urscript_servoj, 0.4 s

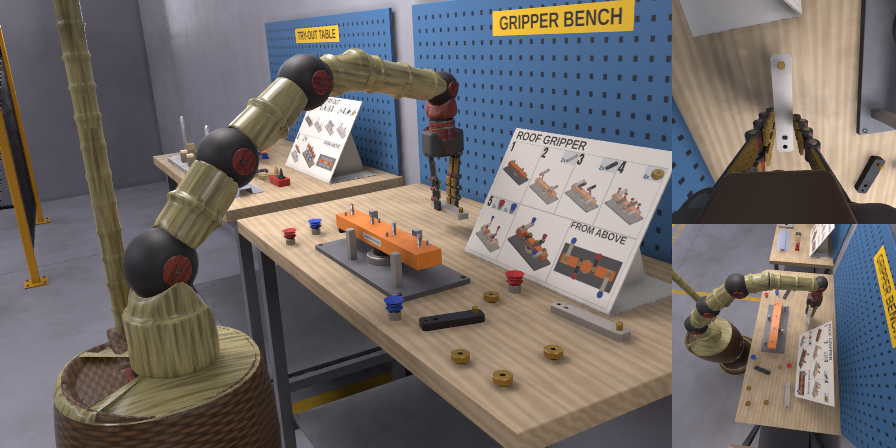R joints -16 46 3 55 0 76 114, 773 220 79, 0 0 -100, -99 13 0, 28. Torso joints 80. Base. Camera -117 -1114 521, 39 88 -29, 90 -43 -8
servoj([-0.2871, 0.8033, 0.0475, 0.9652, -0.0015, 1.3209, 1.9850])
rq_move(202)
set_torso([0.080])
set_base([0.000, 0.000, 0.0000])

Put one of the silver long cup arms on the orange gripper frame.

servoj([-0.3164, 0.6457, 0.0829, 1.1170, -0.0021, 1.2915, 1.6550])
rq_move(223)
set_base([0.000, 0.000, -0.0001])
